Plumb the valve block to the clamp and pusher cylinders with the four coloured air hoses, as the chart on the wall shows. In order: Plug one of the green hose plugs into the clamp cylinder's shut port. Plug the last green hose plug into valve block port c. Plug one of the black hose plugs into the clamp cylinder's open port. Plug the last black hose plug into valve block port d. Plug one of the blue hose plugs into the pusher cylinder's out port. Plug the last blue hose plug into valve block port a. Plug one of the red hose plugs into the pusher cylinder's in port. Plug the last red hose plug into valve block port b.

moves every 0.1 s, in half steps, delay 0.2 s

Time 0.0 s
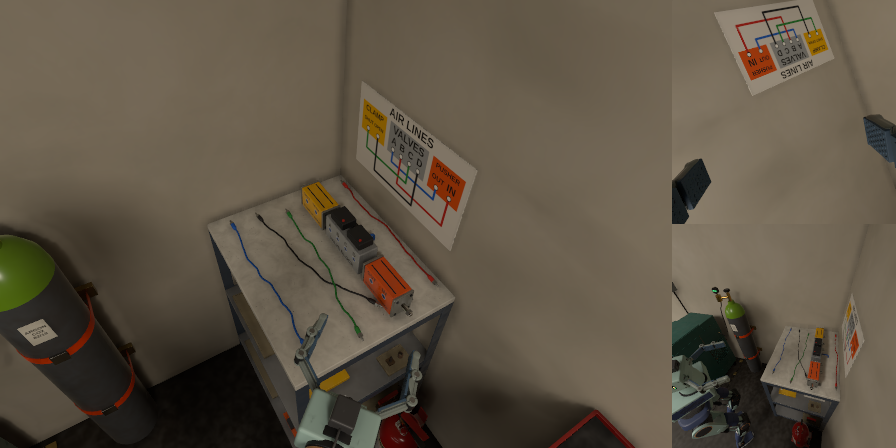C546 R514648336534507594407486535138e436653203

hold
B501501498
B502504494
B504507489
B507511483
B509514477
B511518471
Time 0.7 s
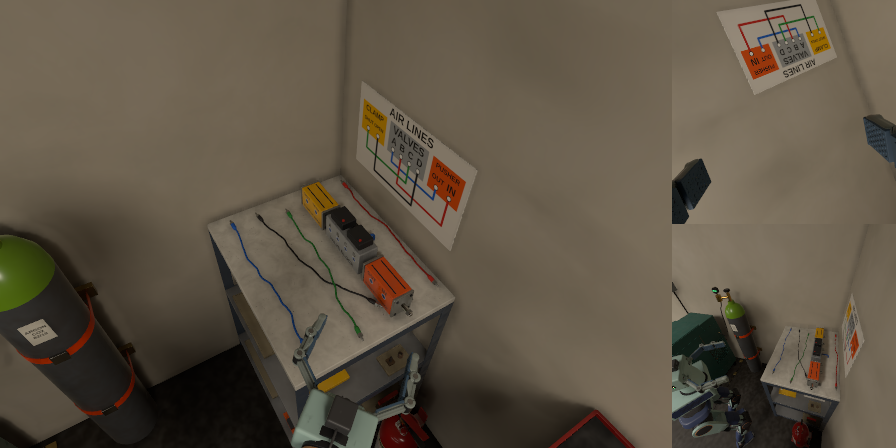C546 R514648336537507593408486538138e431653205

B513521466
B516524461
B517526458
B519529453
B520531450
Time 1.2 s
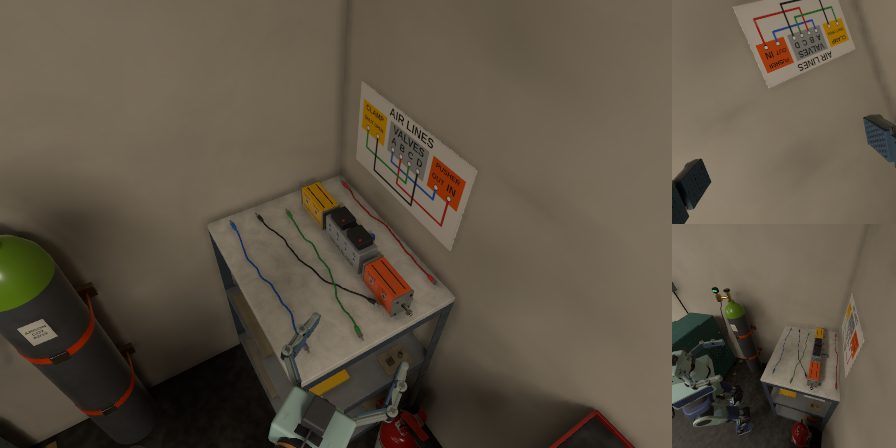C546 R510648334549507587414486550138e410653215

B522532447
B523534444
B524535442
B525537440
B525537439
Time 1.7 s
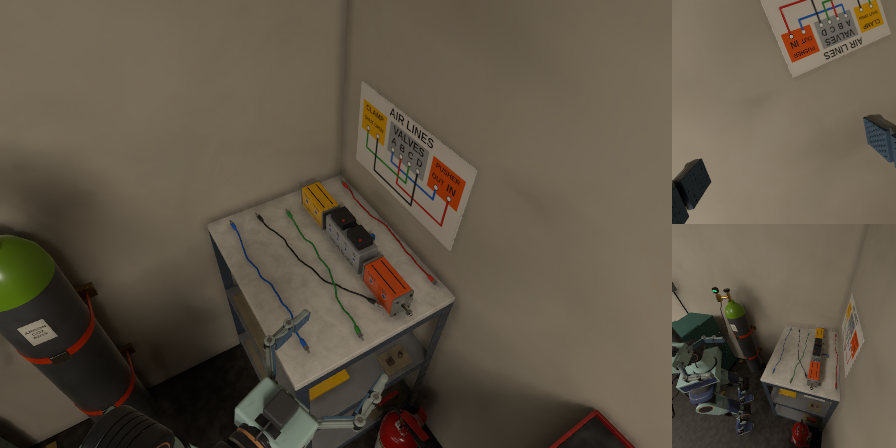C546 R503648332566507575426486566138e381653237

B526538437
B525537439
B525537438
B524536440
B524535443
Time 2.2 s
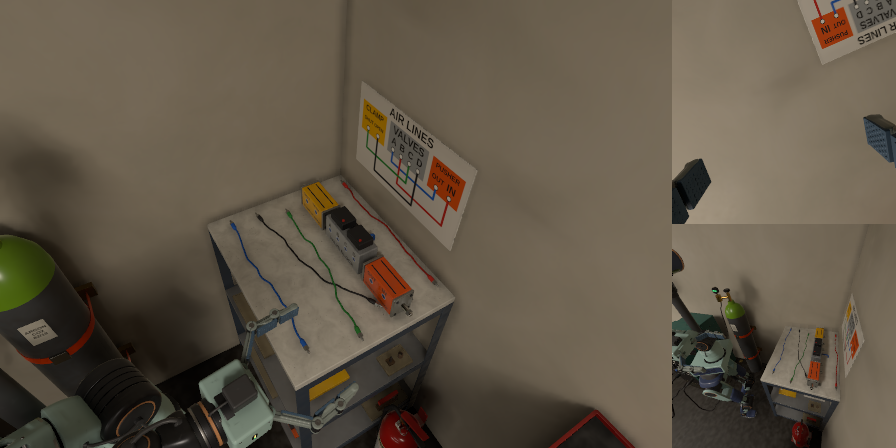C546 R495648332581507558444486581138e355653267

B523534444
B521532448
B520529451
B519528454
B517526458
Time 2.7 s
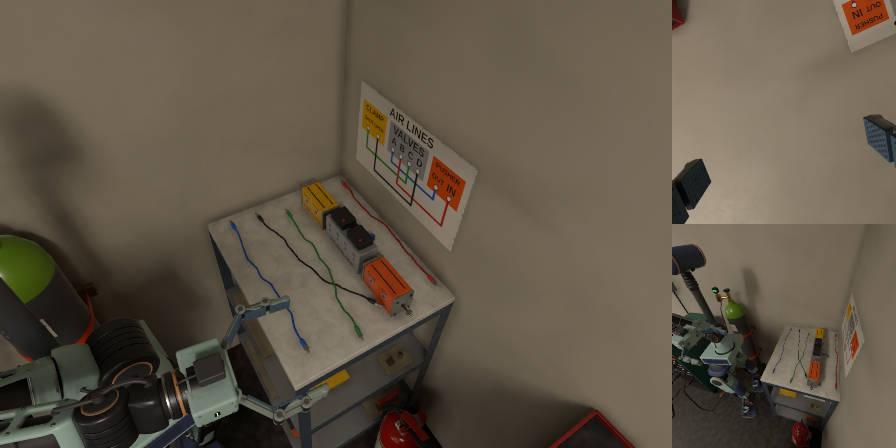C546 R489648333592507540462486591138e338653299

B514523463
B512519468
B511516473
B508513479
B506510484
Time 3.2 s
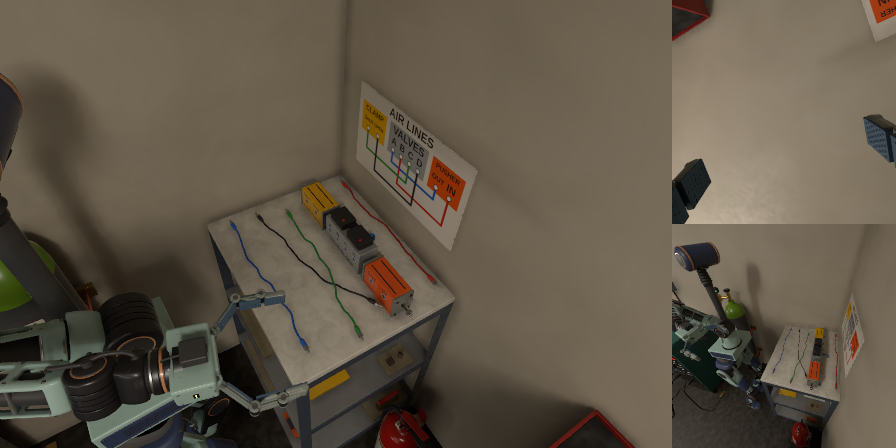C546 R485648335596507527474486596138e331653321

B504507490
hold
hold
hold
hold
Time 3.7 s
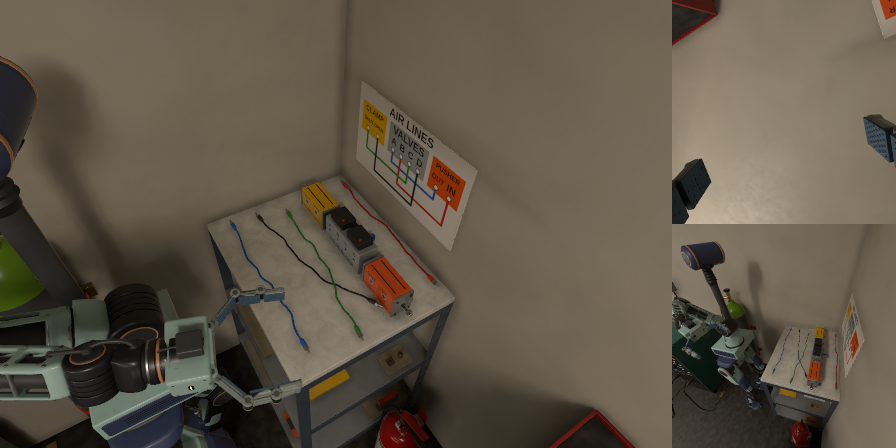C546 R484648335597507524478486596138e329653327

hold
R514482508507504500485
R529464517514508499470e521456508
R548450536522512499500e535436507
R561442550526516499461
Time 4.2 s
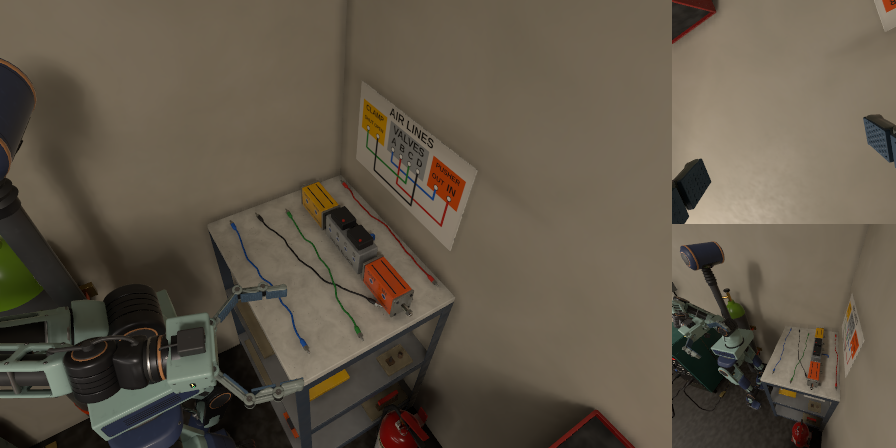C546 R487644337598506521480481596132e332648327

R566450565529516499500
R566462577531514500471
R561482581531514502500
R559500584532514505477
R555522584532514510500
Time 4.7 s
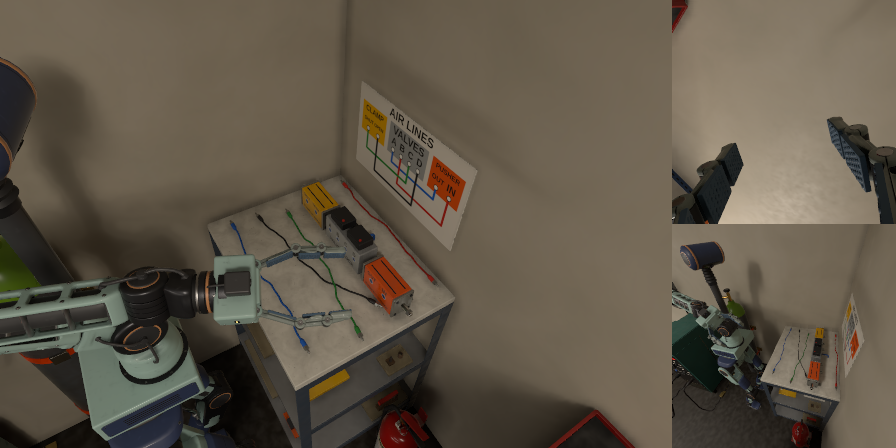C546 R505634355600504508495455589077e351630324

R547538577530516513476
R539552572527516516500
R530558562525516517500e579446547
R516538535514510511500e554474518
Re526498488
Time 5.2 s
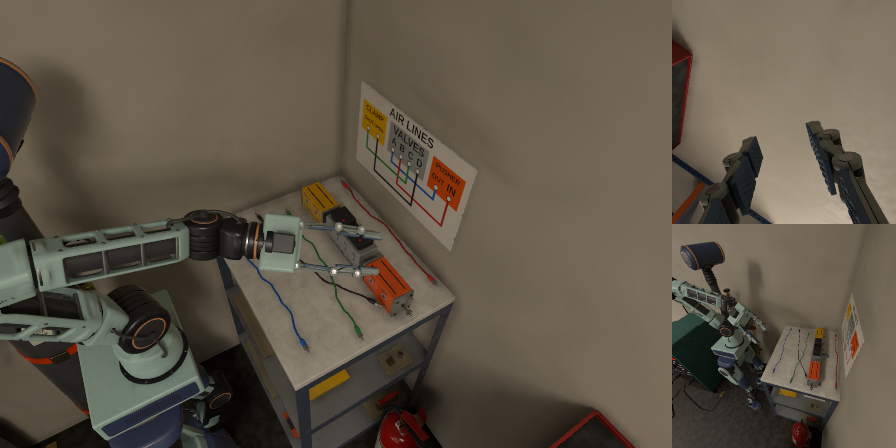C546 R517645375598517495515433573047e376612332

R498500496e516508473
R501512505503500502484e518500490
R509542528512508512500e533478534
R511568548518516520500
R506582557521518524500
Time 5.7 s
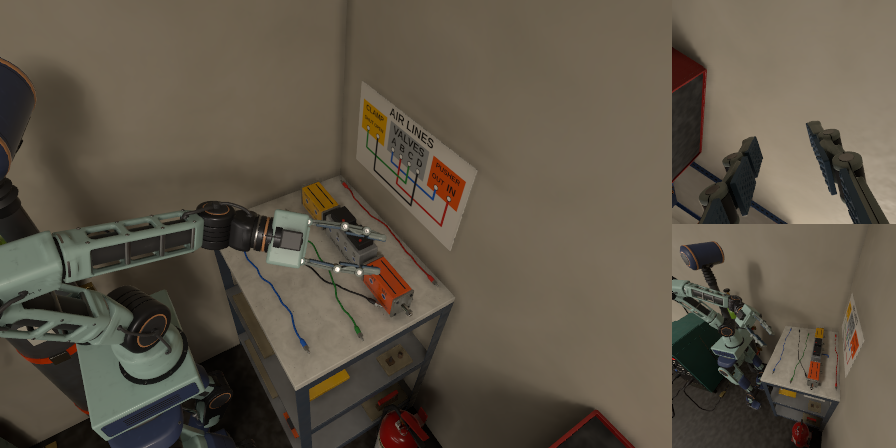C546 R518650379597522492522430568042e383610332

R498584555521516527500
R492582553521516527500
R487580557521516527500
R482580561520514528500
R477576563520512528500
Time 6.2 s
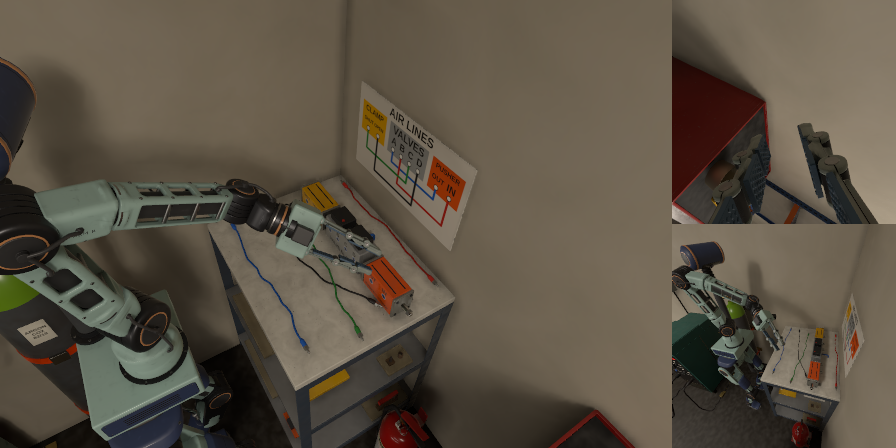C546 R517673394587547483549427548031e396602353

R472574567522512529500
R471570571523512528500
R467564578523510528500
R464560583525510529500
R462554587526508527500
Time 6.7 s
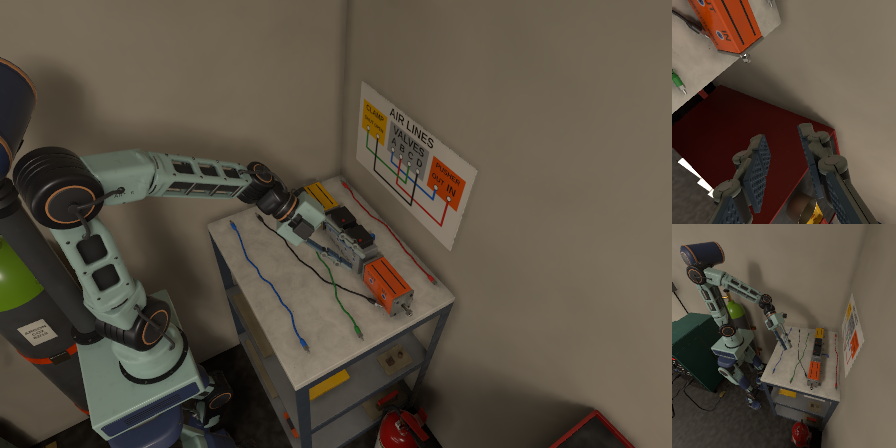C546 R509692413570570486571435527031e404600370

R461550589526508527500
R459544592526508527500
R460538595526508527500
R457532595526506527500
R457528595526506527500
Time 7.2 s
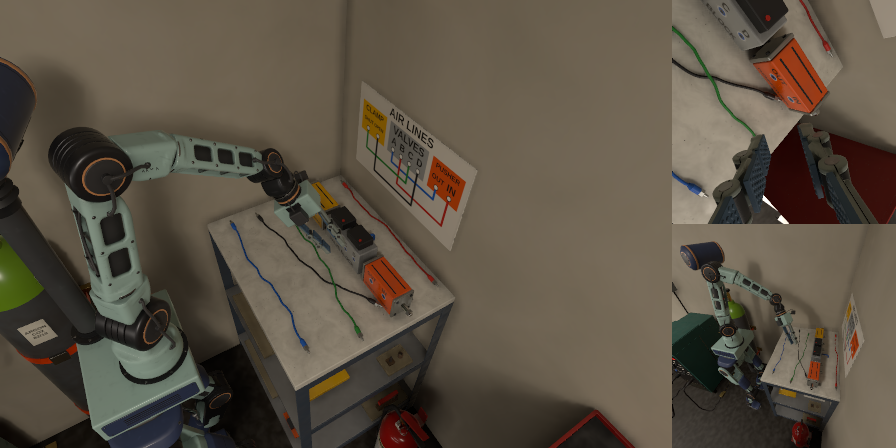C546 R498705438549587499587451506031e409602384

R454522596526508527500
R453518598526508527500
R452514597525506529500
R449510593524506530500e517514534
R448506590524508530500
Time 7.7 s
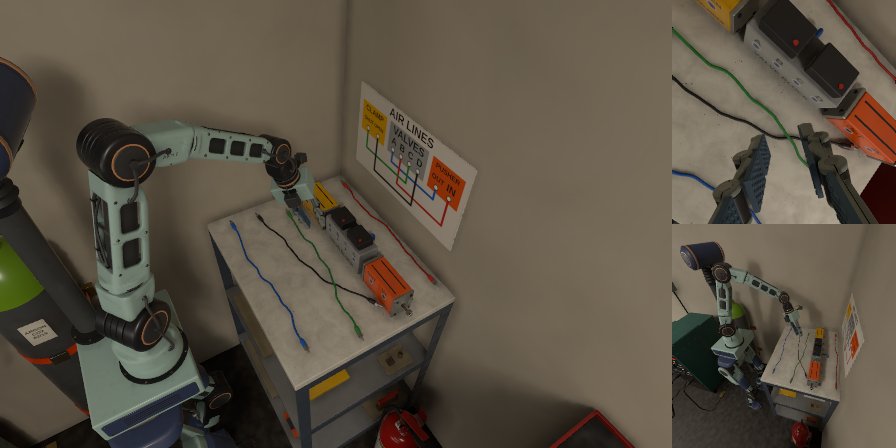C546 R485711464526595517596475491031e414605395

R451502582522506529500
R463498557517504522500
R477498535511504513500
R489498514505502508500
hold
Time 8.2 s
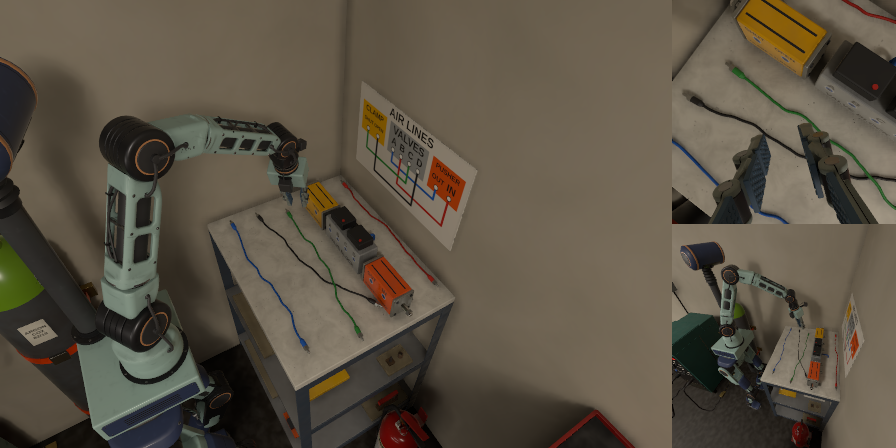C546 R474712483507595531598499483031e418608401

hold
hold
hold
R497514512500492500500
R495532527501482498500
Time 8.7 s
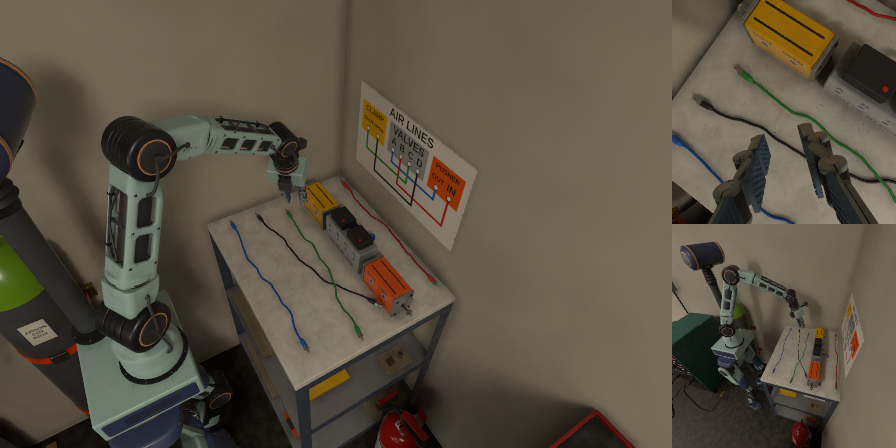C546 R474712483505595532599500483031e418608401

R492554544501472498500
R488566556502466501500
R485576564502462501500
R486578566503460499500
R485580568503460499500
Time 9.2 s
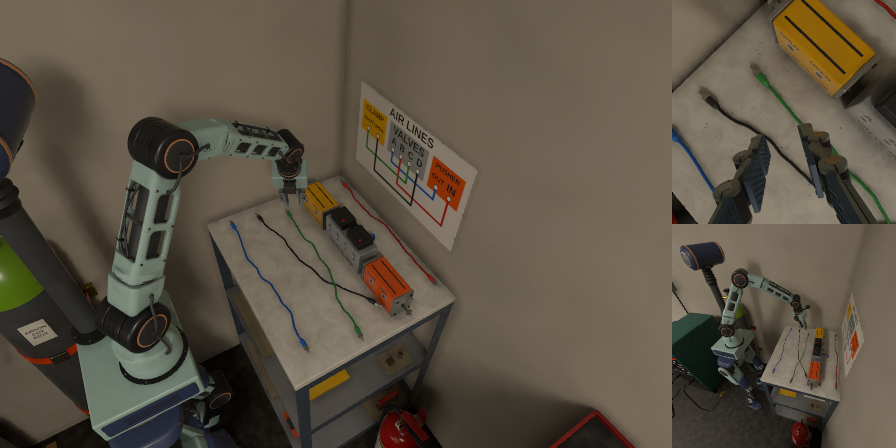C546 R471727496496594533600501509031e427616412

R485580568503462499500
R486572562503468499500
R487564553501474498500
R491546539501482498500
R494532526503488499500
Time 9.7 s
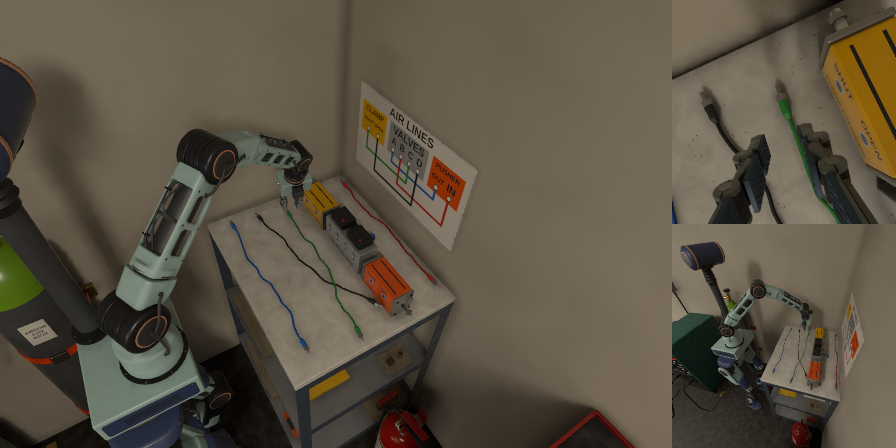C546 R467747512486594531591500541031e439633428

R499514513e502514513
R500504504
R499500502500500500500
hold
hold
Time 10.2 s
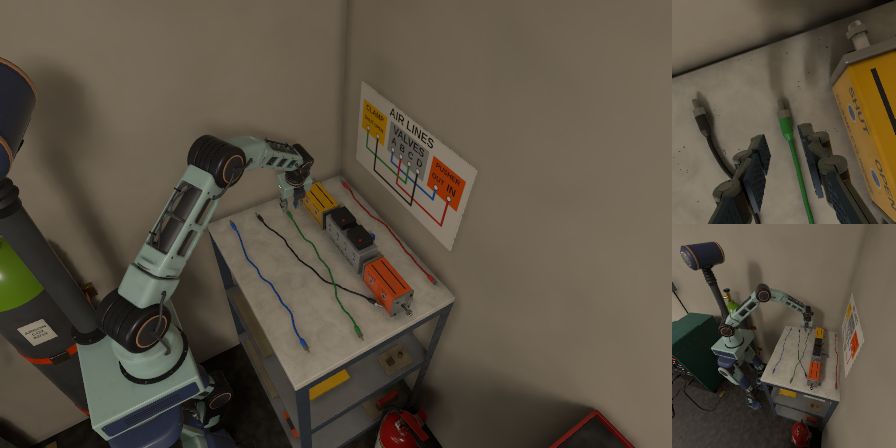C546 R467751516484594531589500546031e440638431

R499516506
R497536512500498500500
R494552518
R494552518
R495540513
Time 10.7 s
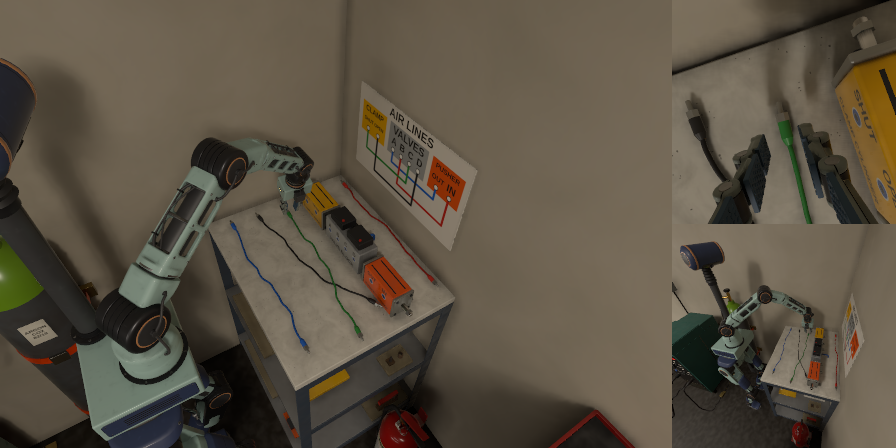C546 R466758518484594530589501546031e441643434

R498524508
R498510503
hold
hold
R499504502500500500469
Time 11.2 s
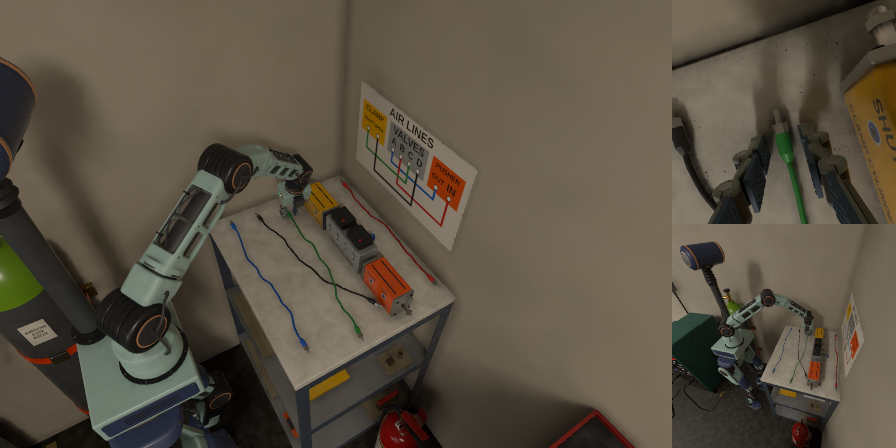C546 R465764520484594530589500546031e442647437

hold
hold
hold
hold
R501484494
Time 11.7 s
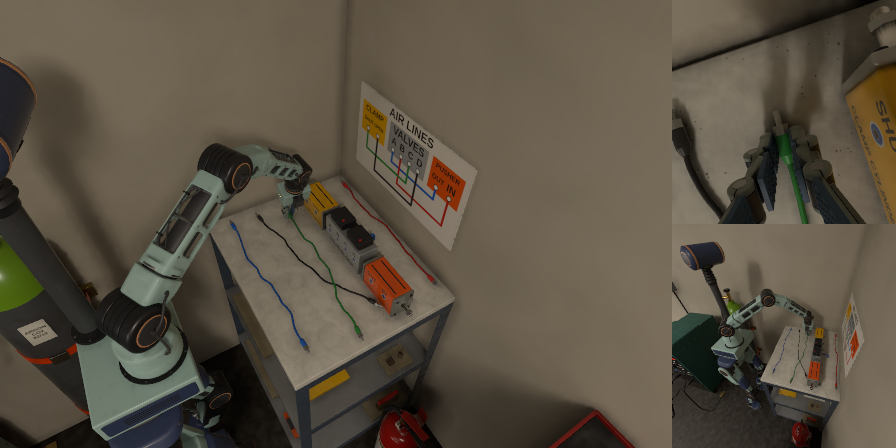C546 R465764520484594530589500546013e442647437

R500462488500502500500
R496440484500512500500
R491434483498526499500
R490450489498540499500
R489468496497548501500
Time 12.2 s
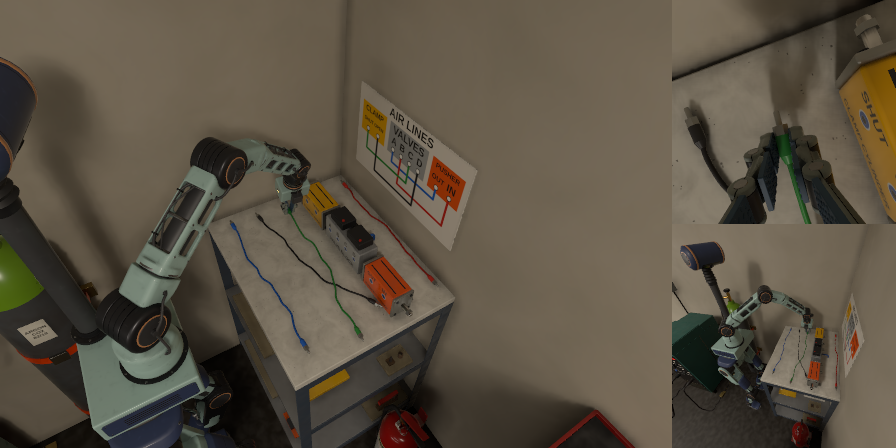C546 R464753517487594532593500537013e437637432

R488480500497550501500
R488480500497552501500
R487478499498554499500
R488480500498552499500e427486513
R493488500497552501500e431498517
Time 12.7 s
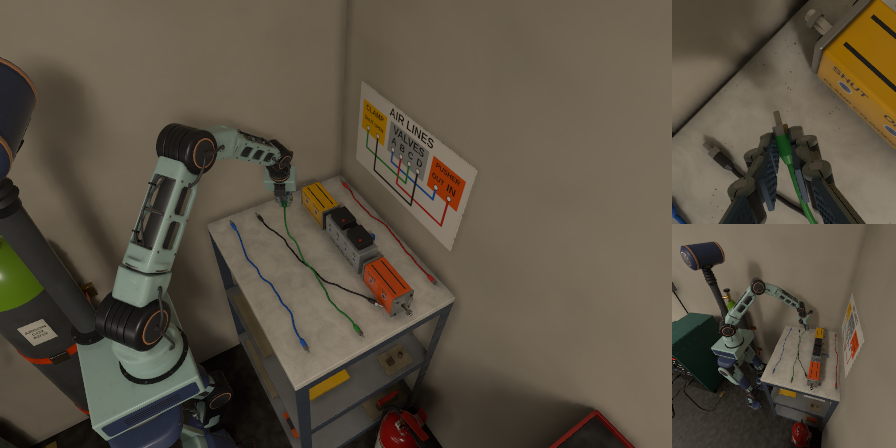C546 R461746517503595532600500490013e422629432

R497498501499552502500e441508521
R503512502500554500500
R507522504498554499500
R510526506498552499500
R513528505501552498500
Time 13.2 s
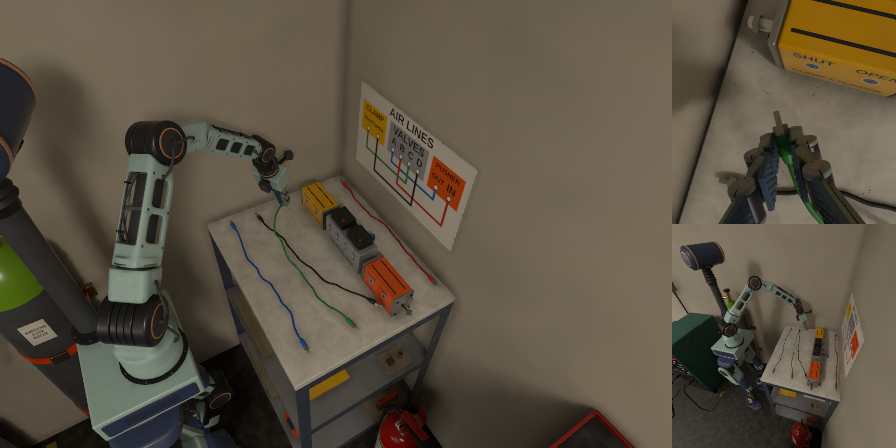C546 R461747517517595526583500444013e406632438

R520526510501548498500
R527522514500540500500
R530516516500528500500
R530508516501518498500
R518502509
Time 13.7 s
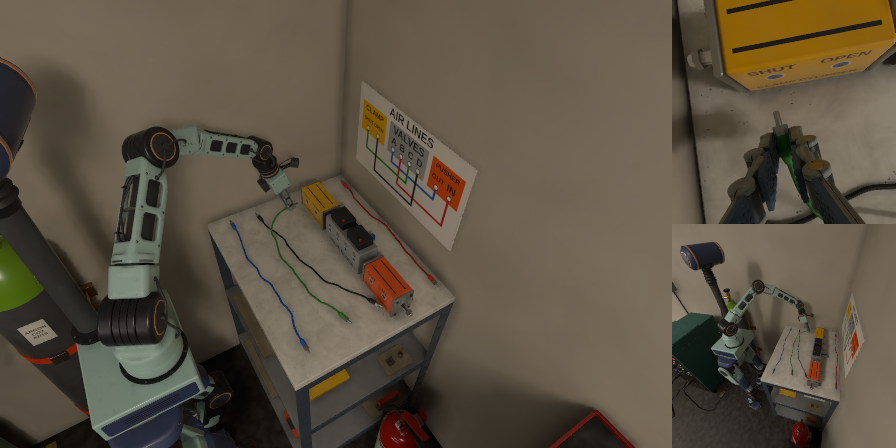C546 R467753520527595517554499416013e400645447

R505500503
R500500500502500501500
hold
hold
hold
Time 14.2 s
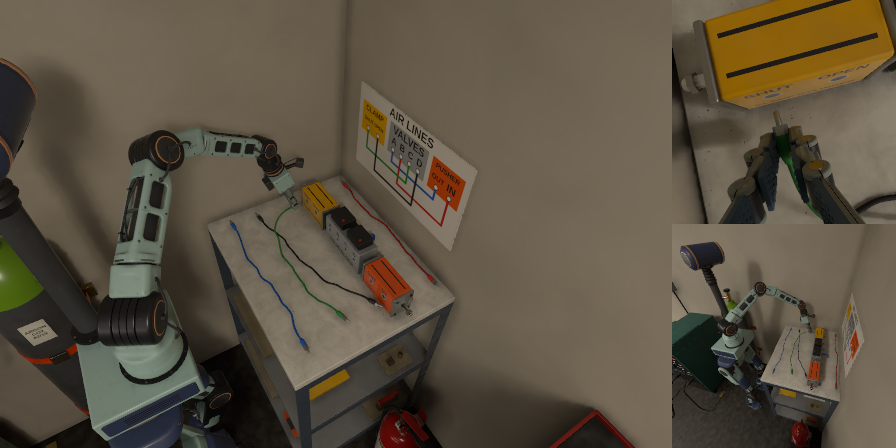C546 R469753521527595517551500414013e401647448

hold
hold
R507500504
R514498508497500501500
R515500509
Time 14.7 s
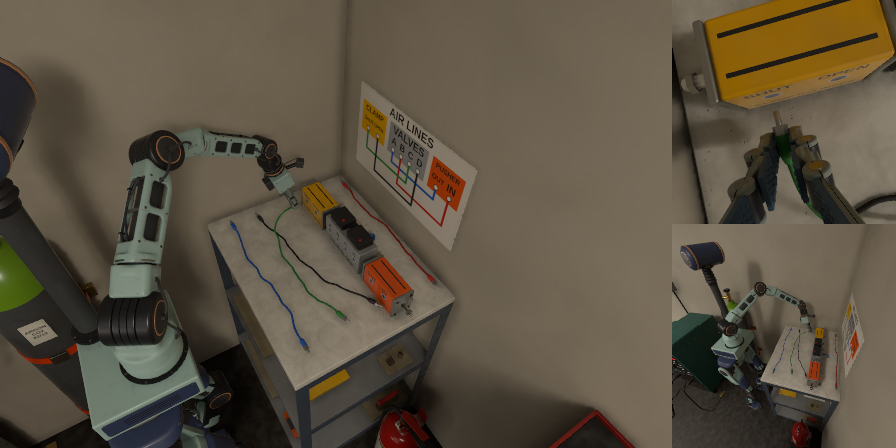C546 R470753522527595517551500414013e402647449

R513500505
R509500505
R509498505
R509500505
R507500504
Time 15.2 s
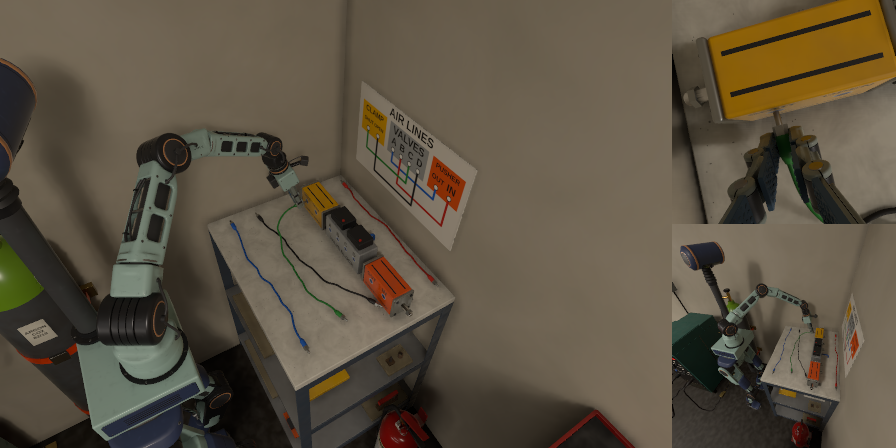C546 R473753524527595515552499414013e405650450

R505500503
R505500503
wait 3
R507500504
R510500506501500498500
R514500508502500497500
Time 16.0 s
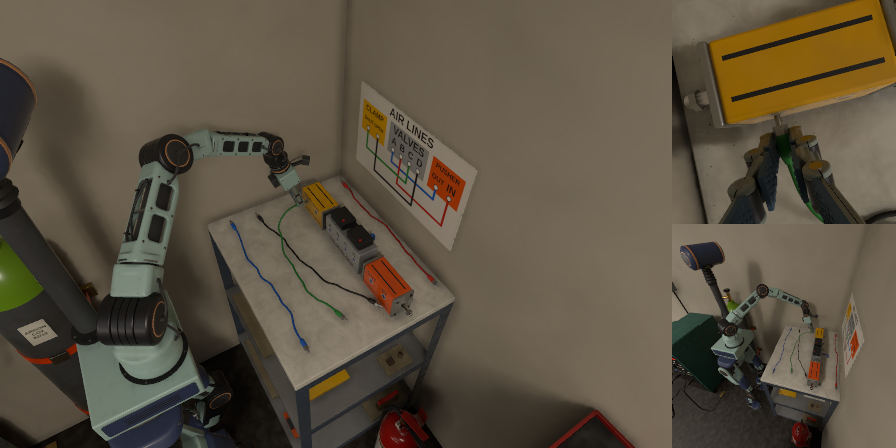C546 R474753524527595515552499414013e405650450

R515500509
R515500509
R519500511504500498500
R522500513
R524500514503500495500
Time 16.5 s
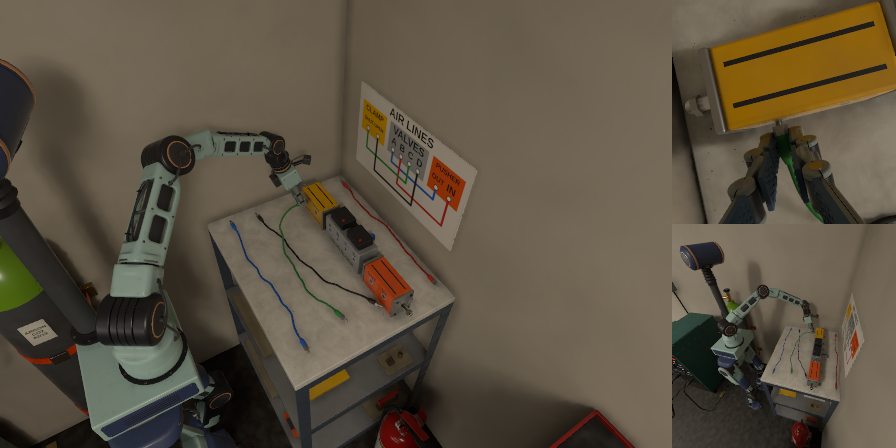C546 R475753525527595515551499414013e407651451

R527500516
R526500515
R529500517
R503504502501500498500
R502502501504500498500
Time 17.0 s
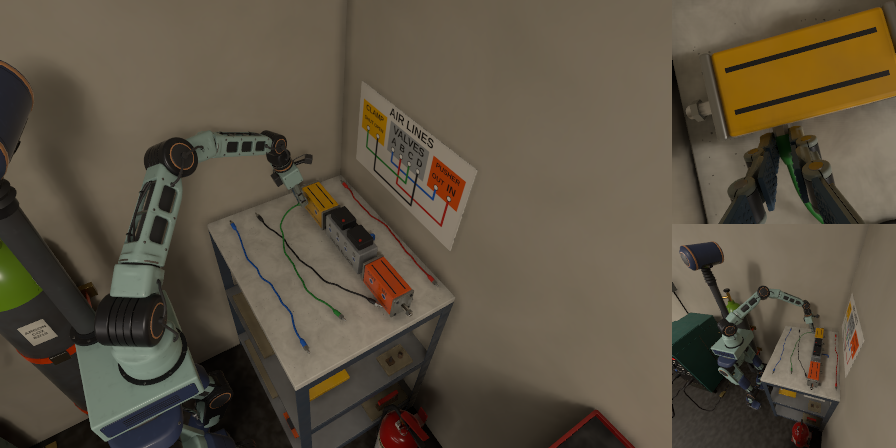C546 R476753525526595514551499414013e408653451

hold
R503502502501500498500
hold
hold
R501500498502500497500
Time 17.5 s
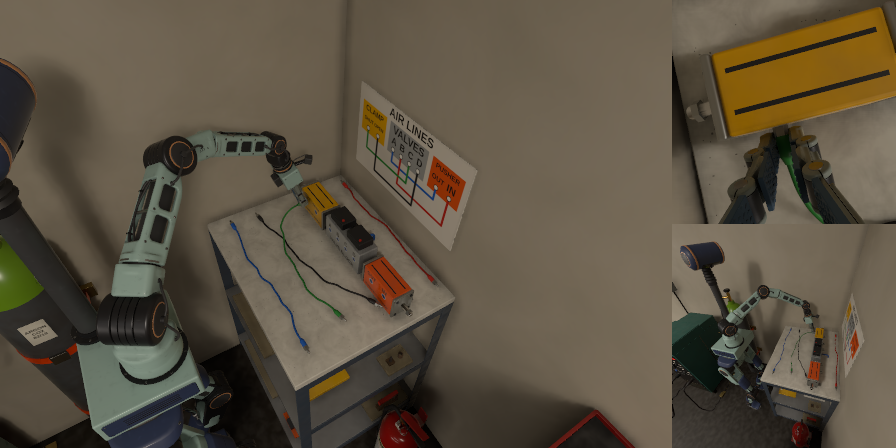C546 R476754525527595515551499414013e407652451

R498500496
hold
R497498498
hold
hold
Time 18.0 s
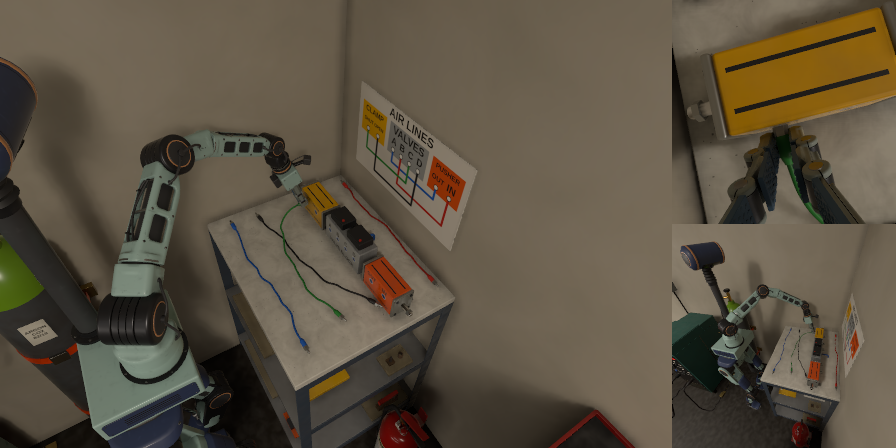C546 R476754525529594517551499414013e406651450

hold
hold
hold
R500498500500500500500
hold
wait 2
